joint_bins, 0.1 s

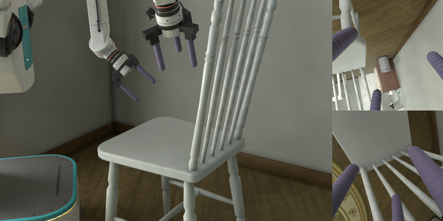R joints 169 19 -13 110 27 -56 6, 568 -328 762, 24 36 -90, 23 88 42, 86. L joints 139 14 4 137 -32 48 -35, 550 170 546, 68 -31 -67, 48 87 9, 116. Torso joints 380. Camera 315 -1495 1024, 17 93 -33, 98 -19 -2

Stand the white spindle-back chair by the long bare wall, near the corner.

129 122 116 132 148 127 110 189 116 133 129 129 113 151 111 255 128
